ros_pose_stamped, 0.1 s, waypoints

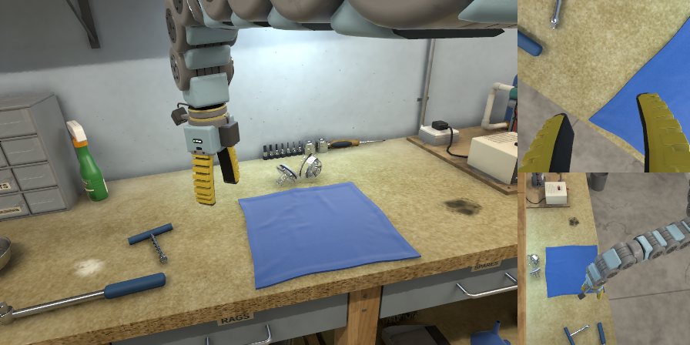R 147 -655 160, 0 0 -100, -90 -44 0, 67. Base. Camera 405 -183 444, -54 -72 -43, -78 63 -8
pose: {position: {x: 0.1473, y: -0.6553, z: 0.1604}, orientation: {x: -0.848, y: 0.530, z: -0.001, w: 0.002}}
gripper: {position: 0.0666}
base: {forward: 0.0000, left: 0.0000, turn_left: 0.000}

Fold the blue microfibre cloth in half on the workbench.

pose: {position: {x: 0.1318, y: -0.6592, z: 0.1470}, orientation: {x: -0.803, y: 0.596, z: -0.001, w: 0.002}}
gripper: {position: 0.0649}
base: {forward: -0.0002, left: 0.0000, turn_left: 0.001}
